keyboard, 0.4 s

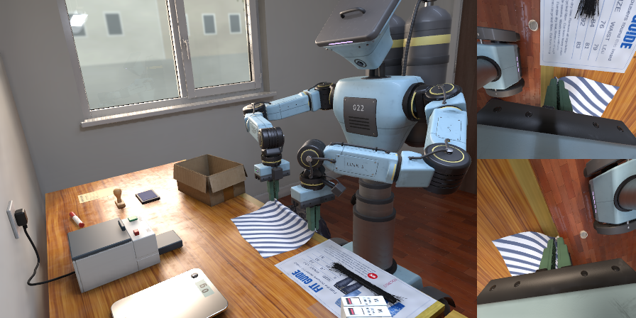R 81 458 1011, -1 100 0, 92 1 40, 6. L 170 459 799, -1 100 0, -92 -1 -39, 2. Camera 510, -3 30 96, 100 9 0

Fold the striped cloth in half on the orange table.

R> d11 r7 w27 q8 x1 L> d37 r7 w40 q8 z2
